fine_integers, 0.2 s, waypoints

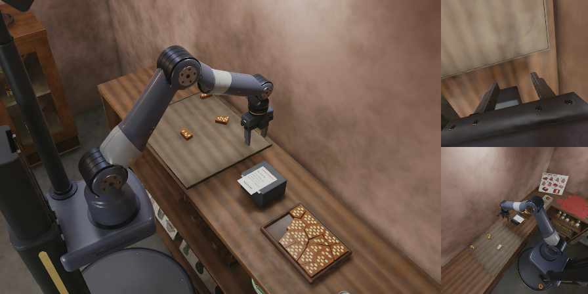R 613 39 120, -1 -1 -100, 99 12 -1, 65. Base. Camera -34 -854 1130, 35 63 -69, 87 -49 0
61290,3859,12020,20789,23549,-157,6520,0,0,0

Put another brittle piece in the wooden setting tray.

61574,8719,11821,20661,23610,-59,6520,-4,10,-1
